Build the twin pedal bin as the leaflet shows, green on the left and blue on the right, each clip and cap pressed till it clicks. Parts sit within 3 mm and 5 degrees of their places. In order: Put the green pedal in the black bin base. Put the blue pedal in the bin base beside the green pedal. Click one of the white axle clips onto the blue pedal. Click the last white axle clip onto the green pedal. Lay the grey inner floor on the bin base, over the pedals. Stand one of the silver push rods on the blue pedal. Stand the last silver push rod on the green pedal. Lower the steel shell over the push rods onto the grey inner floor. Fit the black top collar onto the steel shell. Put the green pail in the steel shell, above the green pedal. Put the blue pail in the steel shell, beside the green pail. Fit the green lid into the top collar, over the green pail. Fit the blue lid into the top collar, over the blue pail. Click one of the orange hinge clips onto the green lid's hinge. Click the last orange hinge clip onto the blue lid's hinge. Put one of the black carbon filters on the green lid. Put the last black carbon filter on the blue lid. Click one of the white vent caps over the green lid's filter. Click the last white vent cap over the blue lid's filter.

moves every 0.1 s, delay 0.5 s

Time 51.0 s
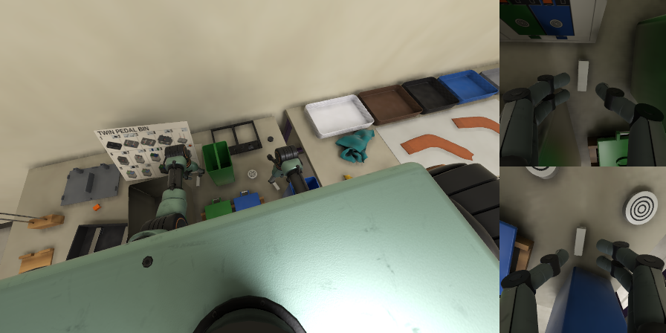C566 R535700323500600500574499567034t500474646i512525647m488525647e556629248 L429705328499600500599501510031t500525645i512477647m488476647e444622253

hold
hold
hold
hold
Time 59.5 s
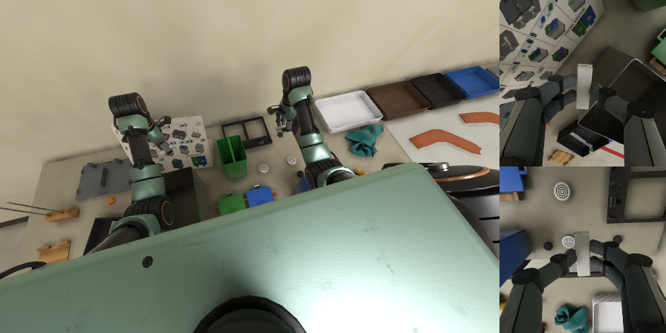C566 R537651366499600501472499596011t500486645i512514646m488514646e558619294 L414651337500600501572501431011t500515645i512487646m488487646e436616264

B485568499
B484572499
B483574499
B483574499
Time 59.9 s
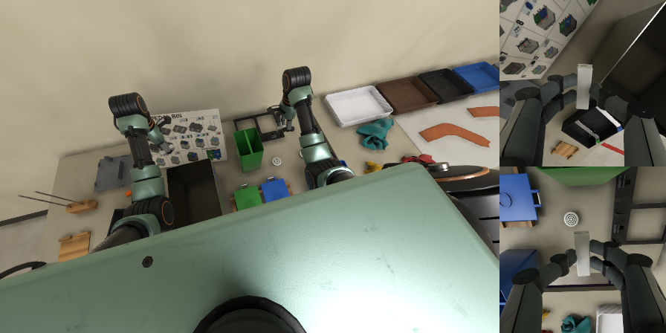C566 R537651366499600501472499596011t500486645i512514646m488514646e556619293 L414651337500600501572501431011t500515645i512487646m488487646e434616263

R499498498 B483575499
B484575499
B484576499
B484575499
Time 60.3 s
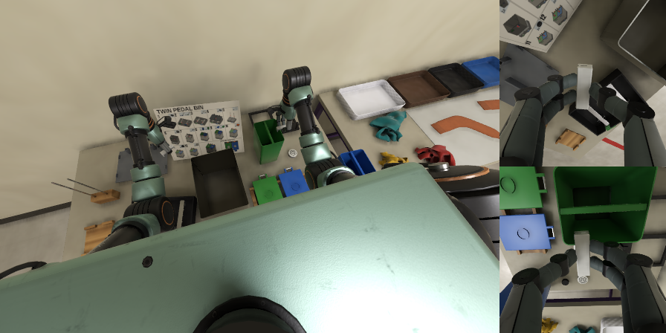C566 R537651366499600501472499596011t500486645i512514646m488514646e556619292 L414651337500600501572501431011t500515645i512487646m488487646e434616263

B484572499
B484572499
B484570499
B485569499
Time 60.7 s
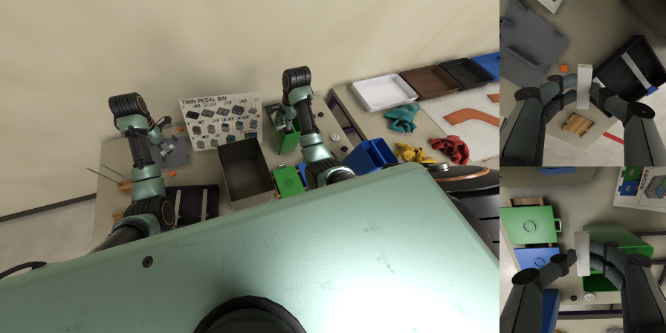C566 R537651366500600501472499596011t500486645i512514646m488514646e560619295 L414651337500600501572501431011t500515645i512487646m488487646e438617265

B486564499
B487559499
B487557499
B488552499
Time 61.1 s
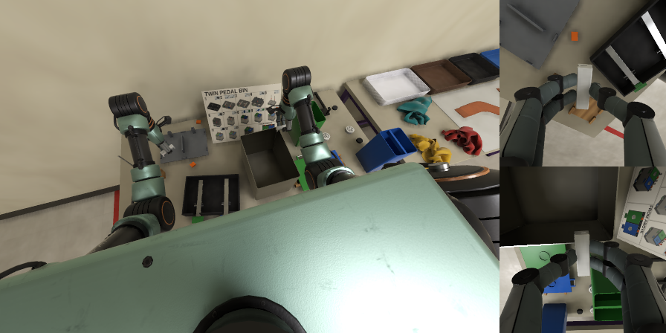C566 R537651366500600501472499596011t500486645i512514646m488514646e556619293 L414651337500600501572501431011t500515645i512487646m488487646e434616263

B489549499
B491543499
B492538500
B493532500
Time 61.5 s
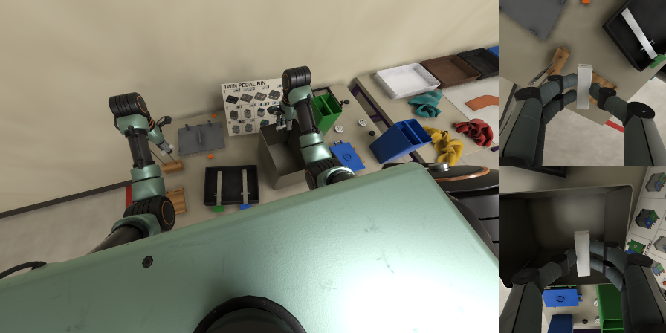C566 R538651366500600501472499596011t500486645i512514646m488514646e557619293 L415651337500600501572501431011t500515645i512487646m488487646e435616264

B494527500
B495520499
B497514500
B498508500
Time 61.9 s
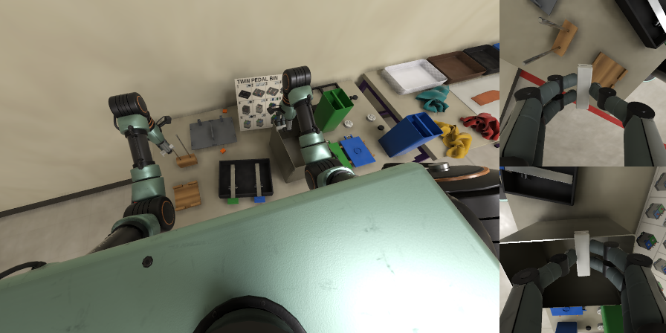C566 R538650366500600501472499596011t500486645i512514646m488514646e558619294 L415651337500600501572501431011t500515645i512487646m488487646e435616264

hold
hold
hold
Rt500520491i500481492m500481492 L501499499
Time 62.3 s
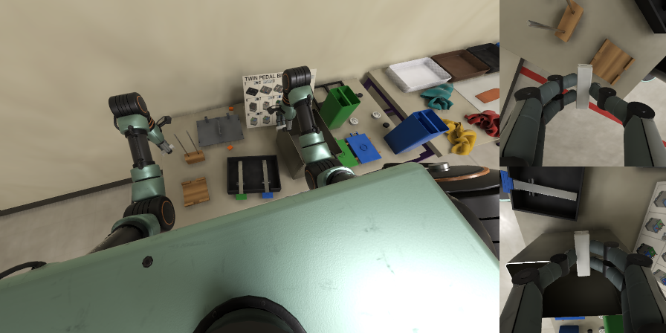C566 R538651366500600501472499596011t500486645i512514646m488514646e558619294 L415651337500600501572501431011t500515645i512487646m488487646e436616264

hold
hold
R497502493500501500500
R494506487
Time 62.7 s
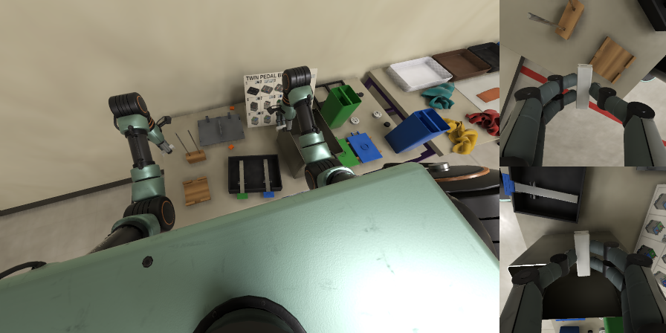C566 R537651366500600501472499596011t500486645i512514646m488514646e556619293 L414651337500600501572501431011t500515645i512487646m488487646e434616263

R490510479500502500500
R486513473500503500500
R483516468500504500500
R482517468500504500500
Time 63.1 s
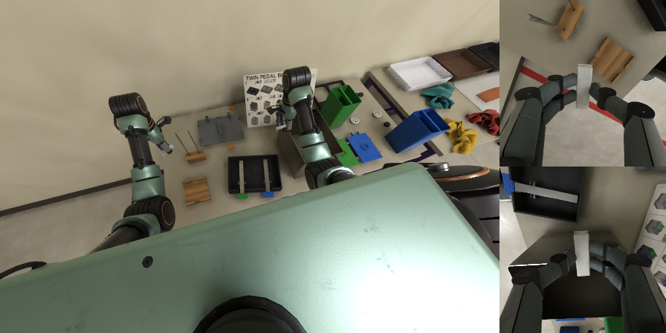C566 R537651365500600501472499596011t500485645i512513646m488513646e557619292 L415651337500600501572501431011t500515645i512487646m488487646e434616263

R482518467500505500500
R484518468500505500500
R487520468500504500500
R490522470500504500500
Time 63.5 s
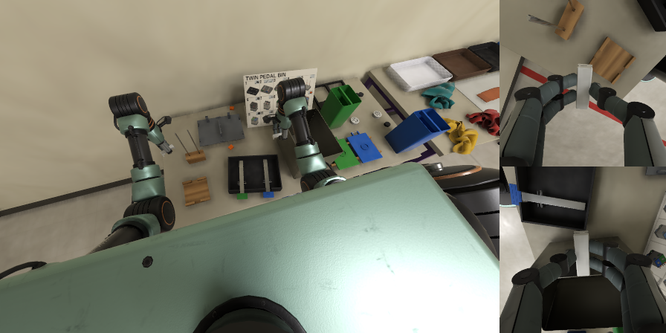C566 R532657355500600501476499597011t500485645i512513646m488513646e552623282 L414651337500600501572501431011t500515645i512487646m488487646e434616263

R492527471500504500500
R495530474500504500500
R499533477500504500500
R502534481500504500500
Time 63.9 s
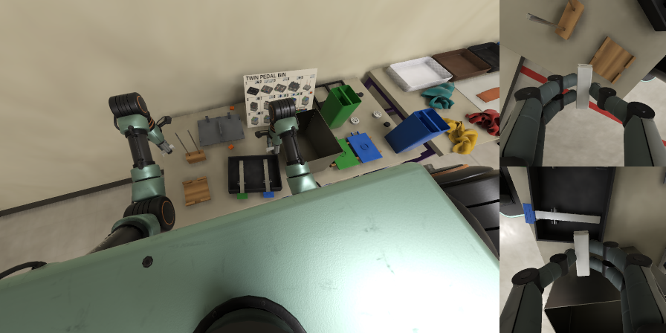C566 R526664344500600501482499598011t500485645i512513646m488513646e546626271 L415651337500600501572501431011t500515645i512487646m488487646e434616263

R504535483500503500500
R505536484500503500500
R504536486500503500500
R503536488 Lt500479490i500519491
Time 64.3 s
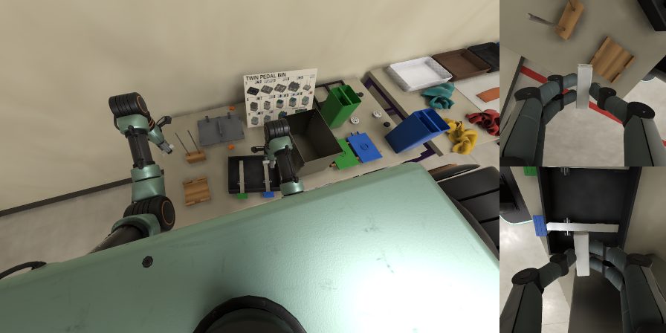C566 R523677332500600501488499599011t500485645i512513646m488513646e542628255 L415651337500600501572501431011t500515645i512487646m488487646e434616264

R502532493
R502527495
R501519498
R501512499
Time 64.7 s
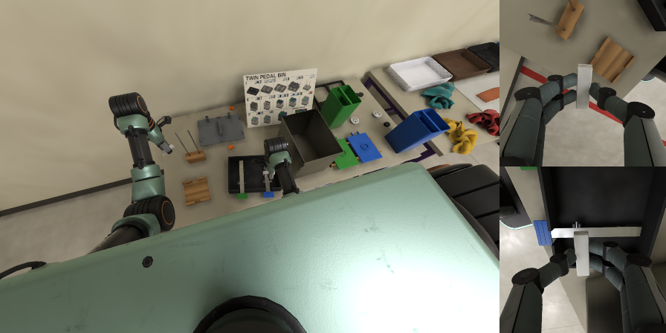C566 R524690326500600500492500600011t500485645i512513646m488513646e544628250 L414651337500600501572501431011t500515645i512487646m488487646e434616264

R500505499
hold
R500499499
hold
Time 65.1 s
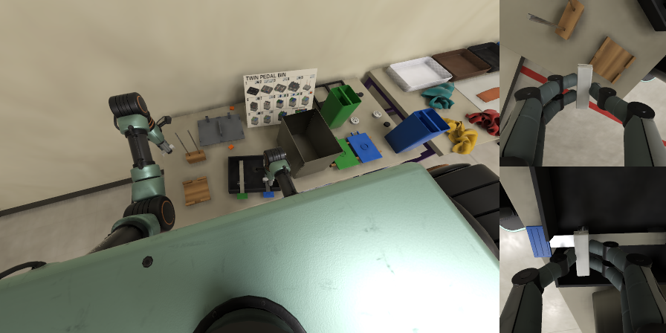C566 R525703324500600500493500600011t500485645i512513646m488513646e546628249 L414651337500600501572501431011t500515645i512487646m488487646e434616264

hold
hold
hold
R500500499501501500500
R500501499
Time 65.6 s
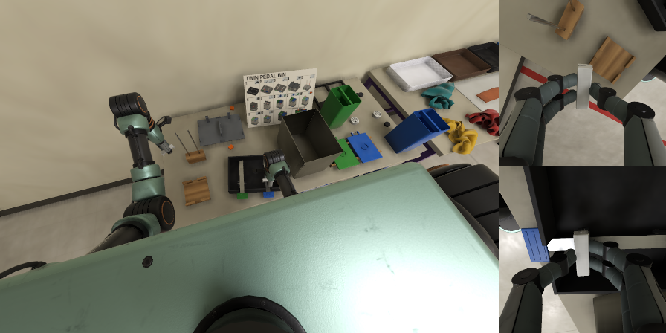C566 R525706324500600501493500600011t500485645i512513646m488513646e546628250 L414651337500600501572501431011t500515645i512487646m488487646e434616264

R500502499
R500502500500500501500
R500503500
R500503500
R500503499
R500502499
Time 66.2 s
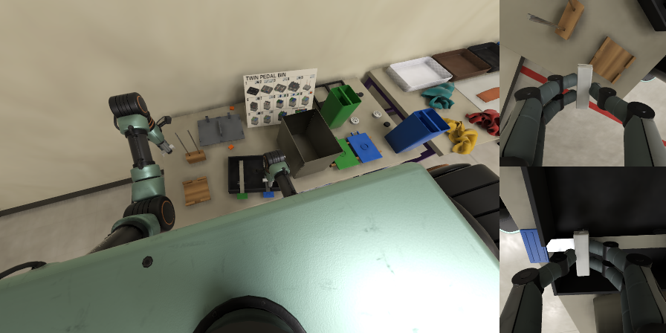C566 R525706324500600501494499600011t500485645i512513646m488513646e546628249 L414651337500600501572501431011t500515645i512487646m488487646e434616264

R500503500
R500503500
R500503500
R500503499
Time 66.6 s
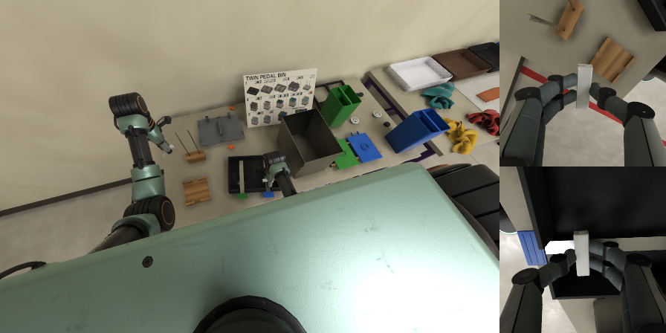C566 R524708324499600501494499600011t500485645i512513646m488513646e547628250 L414651337500600501572501431011t500515645i512487646m488487646e434616264

R501503499
R501503499
R501503499
R500503499
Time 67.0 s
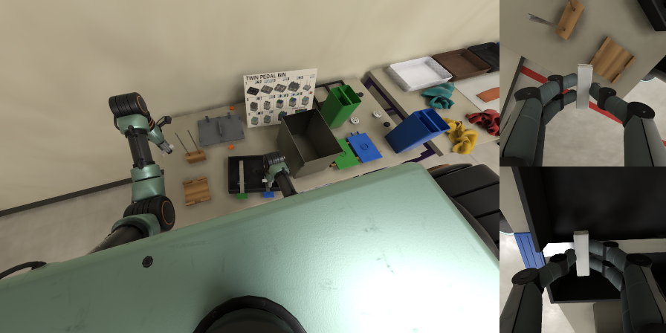C566 R524709324499600501494499600011t500485645i512513646m488513646e547628251 L414651337500600501572501431011t500515645i512487646m488487646e434616264

R500503499
R500499499
hold
hold
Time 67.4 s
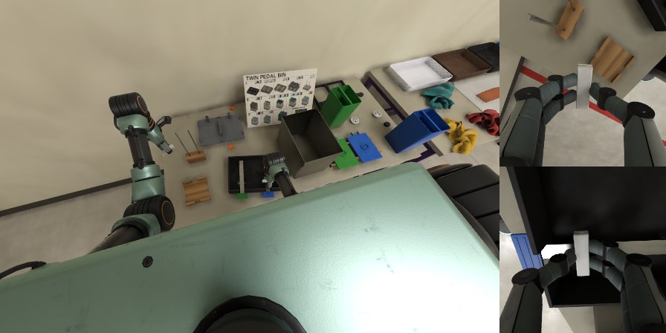C566 R524711324499600501494499600011t500485645i512513646m488513646e547628251 L414651337500600501572501431011t500515645i512487646m488487646e434616264

hold
hold
hold
hold
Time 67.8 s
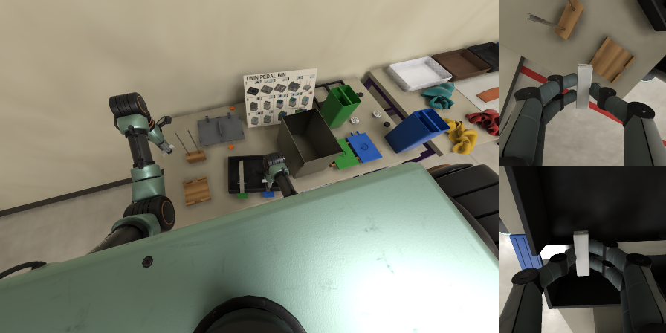C566 R524711324499600501494499600011t500485645i512513646m488513646e547628251 L414651337500600501572501431011t500515645i512487646m488487646e434616264

R501500499
R500501498
Rt500522489i500483492m500483492
R500501498
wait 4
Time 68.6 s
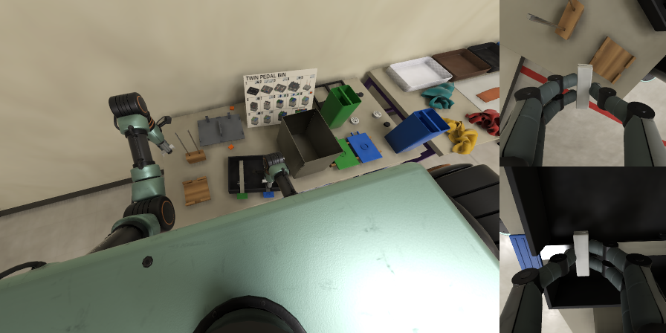C566 R524711324499600501494498600011t500485645i512513646m488513646e547628251 L414651337500600501572501431011t500515645i512487646m488487646e434616264

hold
hold
hold
R500499499
hold
R500498499
R500497499
hold
R500497499
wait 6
R500499499
hold
hold
hold
hold
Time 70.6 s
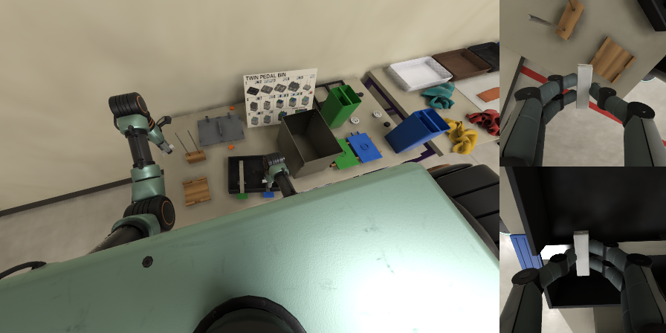C566 R524711324499600501494499600011t500485645i512513646m488513646e547628251 L414651337500600501572501431011t500515645i512487646m488487646e434616263

hold
R500499499
hold
Rt500516493i500488495m500488495
Rt500505499i500496499m500496499
Rt500499500i500501500m500501500
Rt500498500i500502500m500502500
Rt500497500i500503500m500503500
Rt500496500i500504500m500504500
Rt500492500i500508500m500508500
Rt500494500
hold
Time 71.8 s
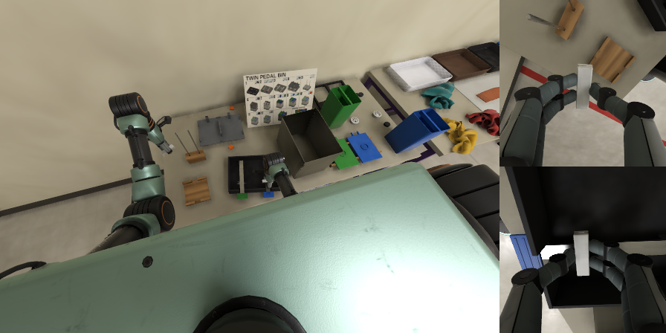C566 R524711324499600501494499600015t500483646i512515647m488515646e547628251 L414651337500600501572501431011t500515645i512487646m488487646e434616264

hold
hold
hold
R501490499
